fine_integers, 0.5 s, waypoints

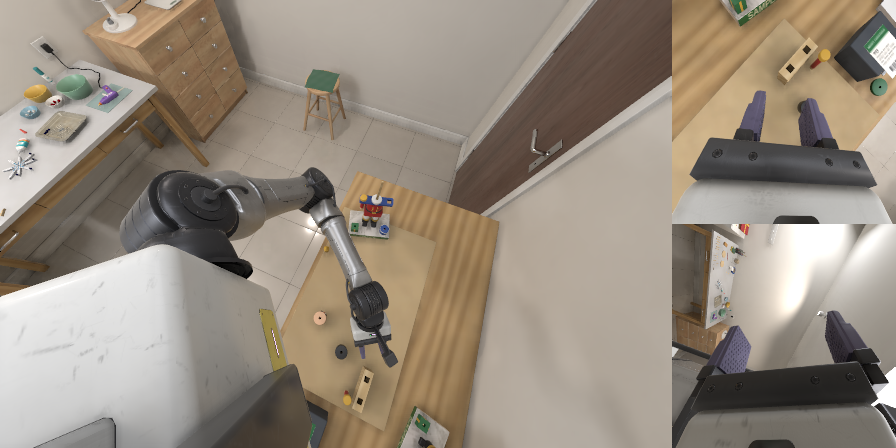R -157 -241 1080, -85 49 -20, -41 -35 84, 94. L 246 -48 210, -13 -66 -74, -98 20 0, 43. Base. Head 69 67. Camera 181 54 905, 14 36 -92, 93 -36 0
-15674,-24091,107985,15747,-15583,-17476,9400,24569,-4786,20983,15814,-19444,6099,4318,0,0,0,11977,11689

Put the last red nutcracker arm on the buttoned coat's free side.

-15665,-24098,107974,15747,-15589,-17473,9400,13004,-16848,15094,12943,-20529,5312,4318,-12,-18,1,11971,11686
